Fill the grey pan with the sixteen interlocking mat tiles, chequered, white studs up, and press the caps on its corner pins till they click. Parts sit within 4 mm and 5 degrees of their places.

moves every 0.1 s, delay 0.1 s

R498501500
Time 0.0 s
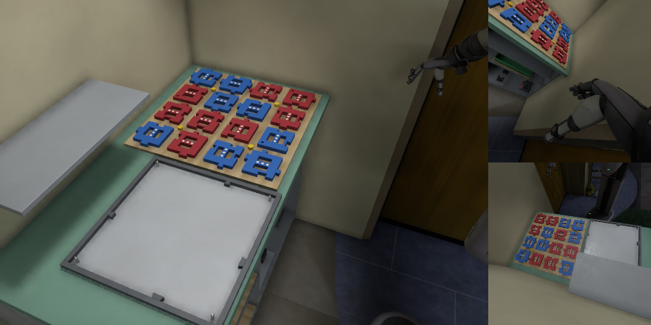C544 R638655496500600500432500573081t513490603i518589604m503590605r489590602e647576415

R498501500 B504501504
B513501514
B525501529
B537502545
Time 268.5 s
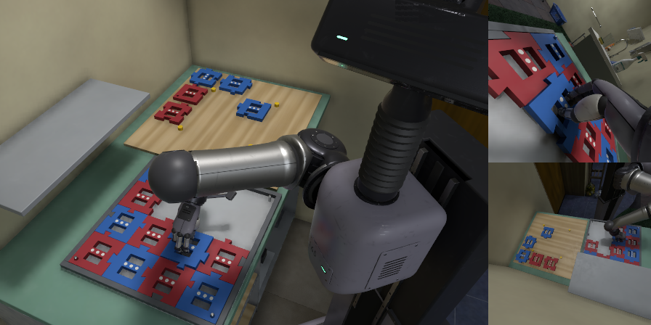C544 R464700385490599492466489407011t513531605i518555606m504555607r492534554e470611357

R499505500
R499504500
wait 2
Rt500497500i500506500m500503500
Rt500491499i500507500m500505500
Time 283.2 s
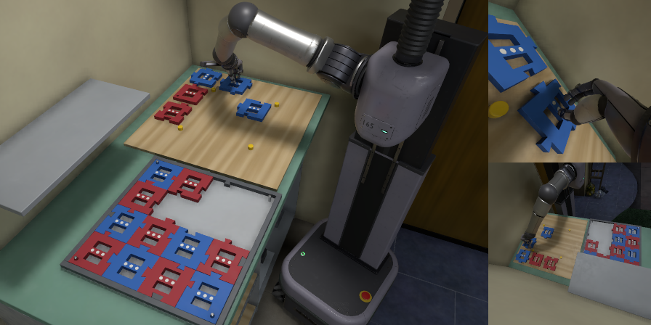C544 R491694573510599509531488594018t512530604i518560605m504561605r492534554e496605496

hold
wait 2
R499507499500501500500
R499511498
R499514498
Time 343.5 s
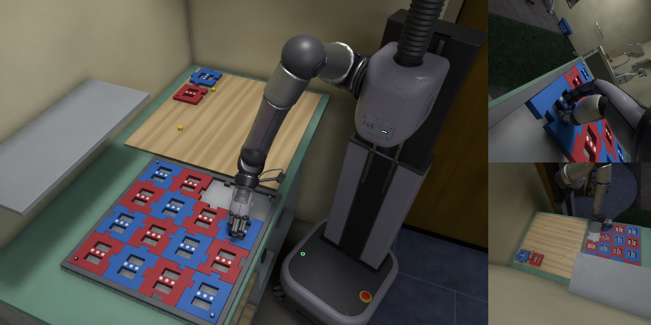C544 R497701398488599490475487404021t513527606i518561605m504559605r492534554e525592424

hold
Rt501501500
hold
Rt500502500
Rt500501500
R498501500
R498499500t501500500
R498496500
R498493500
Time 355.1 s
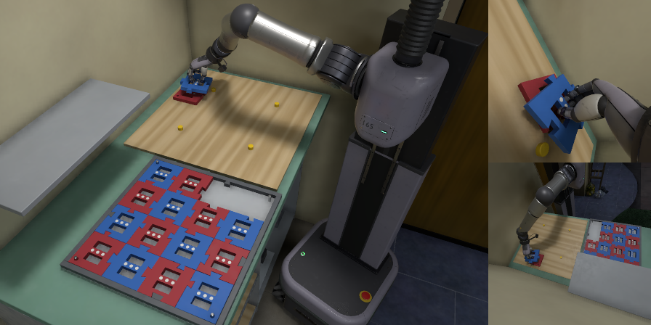C544 R456690556489599507401488505011t513532605i518556606m502555607r492534554e497606499

R492501442500484499500
R493500441499484500500
R496500440499483500500
R498499440499483499500
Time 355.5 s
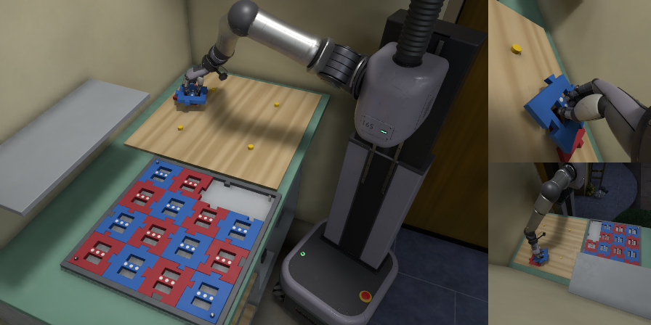C544 R454689539488599505401488490011t513532605i518556606m502555607r492534554e496602493

R500500439499483499500e506474469
R501500439499484499500
R502502439499484499500
R504503440499484499500
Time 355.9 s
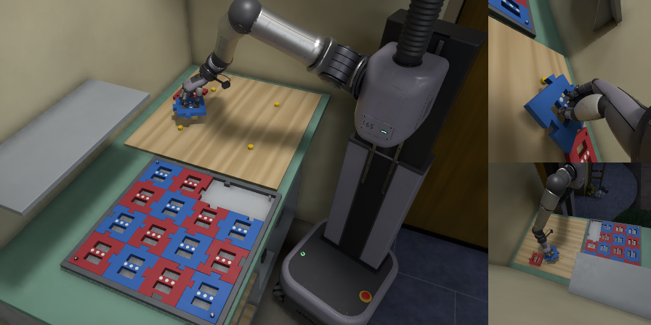C544 R455689517488599501405489470011t513532605i518556606m502555607r492534554e497595482

R505503440499483499500
R506502440499483500500
R508502441499483500500
R510501443500483500500
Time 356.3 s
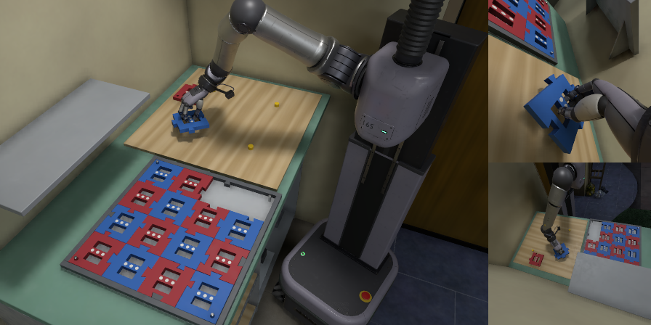C544 R457689497488599499413488453011t513532605i518556606m502555607r492534554e499591474

R512500443500482499500
R514499443500482499500
R516499442499482499500
R518500442499483499500
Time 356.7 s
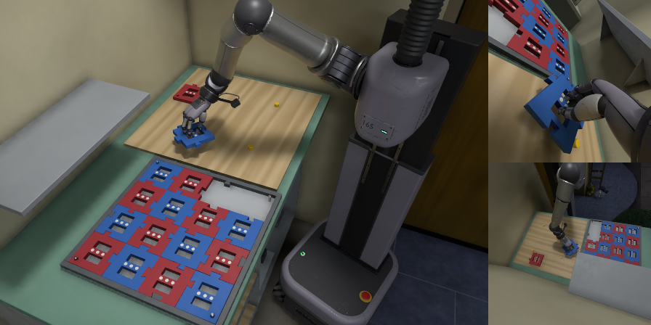C544 R462688478489599496424489436011t513532605i518556606m502555607r492534554e502588465

R519501442499482499500
R519503443499482499500
R521504443500481499500
R523506443500481499500
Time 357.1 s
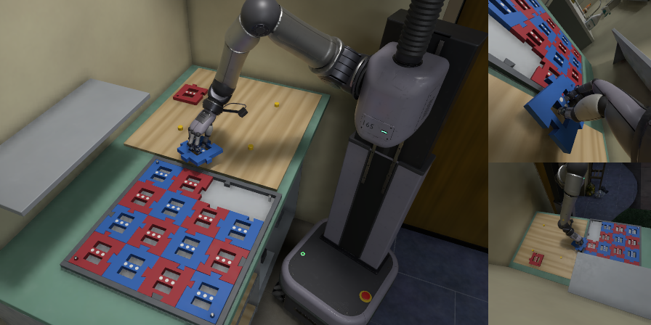C544 R469689460490599494438489422011t513532605i518556606m502555607r492534554e506585457

R525507445500481499500
R525508448499481499500
R524509452499482499500
R521510457499483499500
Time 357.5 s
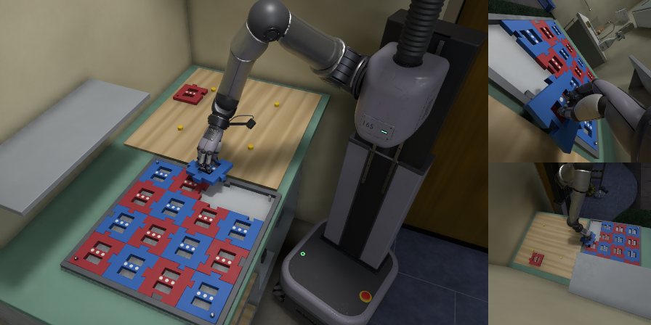C544 R477691442493599492456489411011t513532605i518556606m502555607r492534554e509585449

R518511464500486499500
R514512473500489499500
R509511483
R504510491
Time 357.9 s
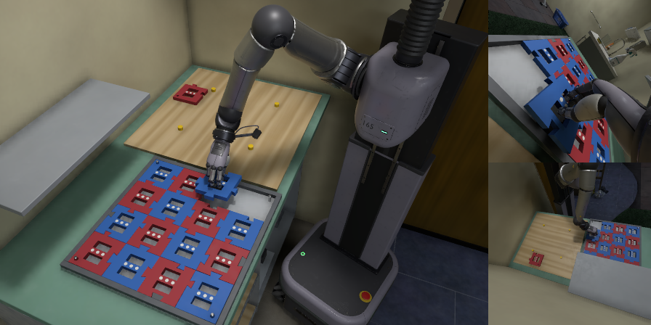C544 R483694432495599491468490406011t513532605i518556606m502555607r492534554e511587444

R500508495499499500500
R498507498
R498505499
hold
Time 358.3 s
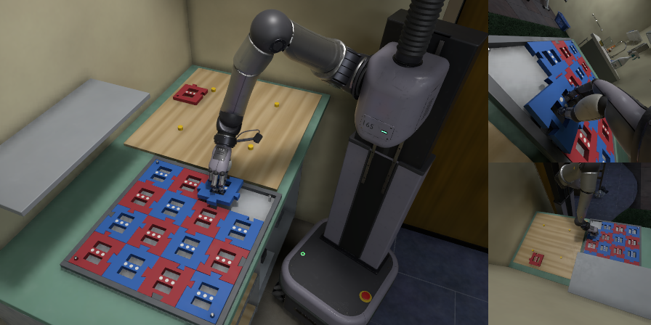C544 R483696431494599491469489406011t513532605i518556606m502555607r492534554e510588443

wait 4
R498501499
hold
hold
R499502497503500500500
R499503496506500500500
R499504496506500500500
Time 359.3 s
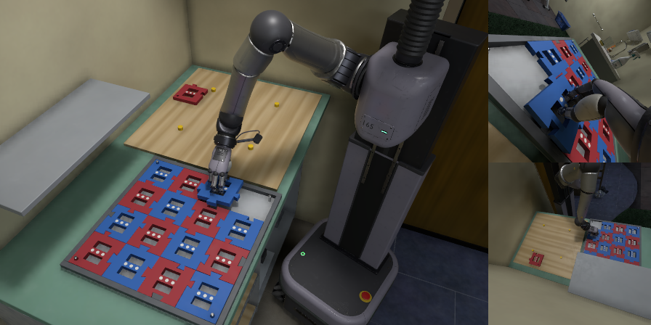C544 R484696431494600493469492405011t513532605i518556606m502555607r492534554e511588442

R498503497
hold
hold
hold
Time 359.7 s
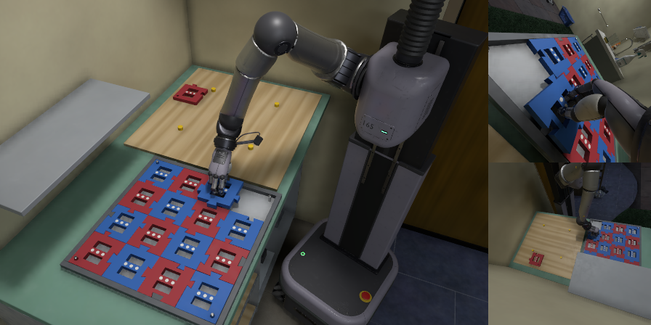C544 R483697430494600496469495405011t513532605i518556606m502555607r492534554e512588441

hold
R498503500
R498504501
R498504501500500500500
R498504500
hold
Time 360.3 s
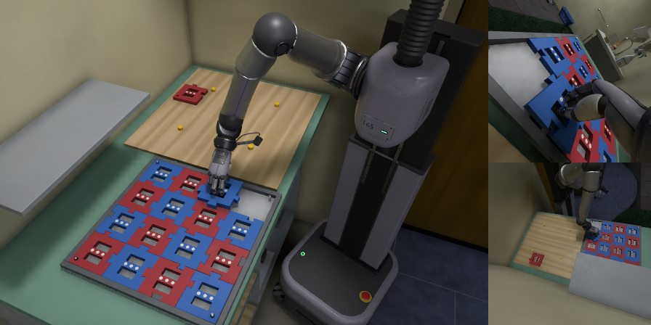C544 R483697431494600496469495405011t513532605i518556606m502555607r492534554e511589441

R499503500
hold
hold
hold
hold
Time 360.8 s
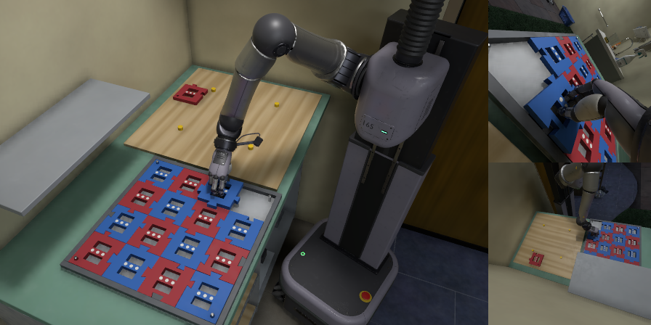C544 R484698431494600497469495405011t513532605i518556606m502555607r492534554e511589440

hold
hold
hold
hold
R499501499
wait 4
R498502500
hold
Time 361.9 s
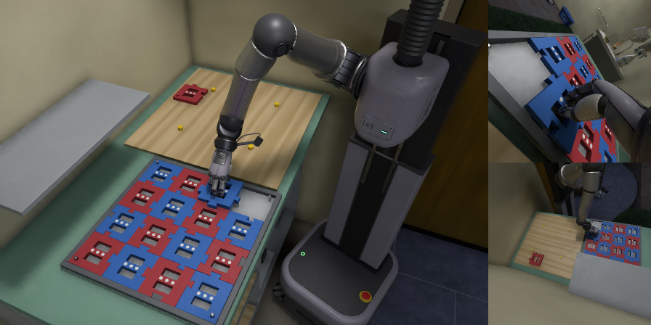C544 R484698431494600497469495405011t513532605i518556606m502555607r492534554e511589440

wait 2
R498502500
hold
R498502500
hold
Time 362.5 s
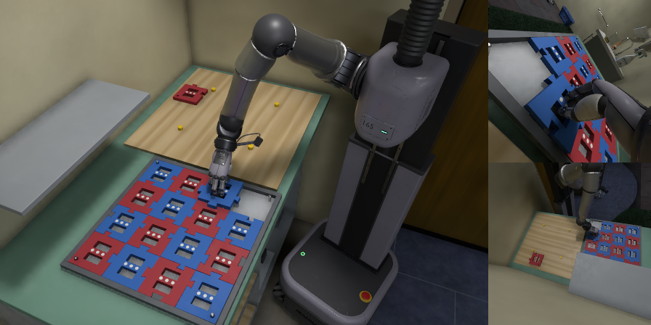C544 R484698431494600496469495405011t513532605i518556606m502555607r492534554e511589440

R498502500
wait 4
R498501500
R498501500500501500500
hold
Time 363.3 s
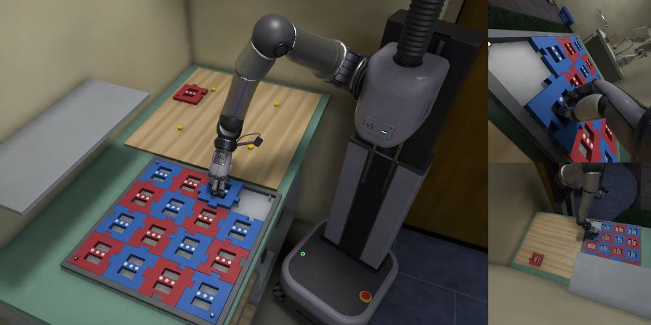C544 R484698431494600497469495405011t513532605i518556606m502555607r492534554e511589440

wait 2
R498502499
hold
R498503499
R498504500
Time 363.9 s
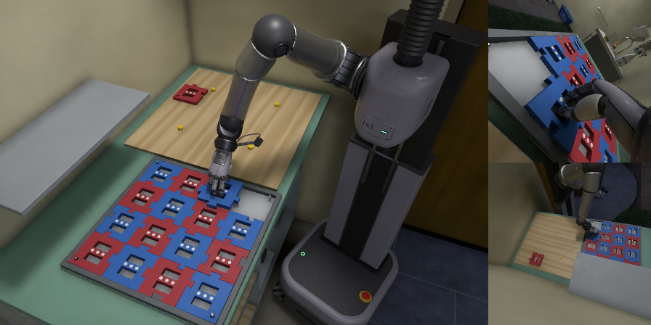C544 R484698431494600497468495405011t513532605i518556606m502555607r492534554e511589440

hold
hold
hold
hold
